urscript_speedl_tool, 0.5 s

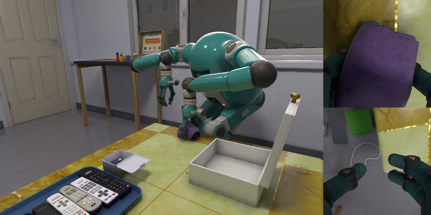R 21 286 1106, 0 100 0, -67 0 -74, 27, tips 0 -22 145, 12 22 146, -12 21 146. L 119 393 920, 0 100 1, -67 0 -74, 31, tips 0 28 145, 12 -19 146, -12 -20 146. Base. Camera 413, -1 27 96, 100 3 0

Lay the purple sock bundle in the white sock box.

speedl(in_tool([0.000, 0.000, 0.000, 0.00, 0.00, 0.00]), a=5) # right
rq_move(201) # right
set_thumb([0.000, 0.000, 0.000]) # right
set_index([0.000, 0.000, 0.000]) # right
set_middle([0.000, 0.000, 0.000]) # right
speedl(in_tool([0.000, 0.000, -0.068, 0.00, 0.00, 0.00]), a=5) # left
rq_move(199) # left
set_thumb([0.000, 0.004, 0.003]) # left
set_index([0.000, 0.000, 0.000]) # left
set_middle([0.000, -0.002, 0.002]) # left
set_base([0.000, 0.000, 0.000])
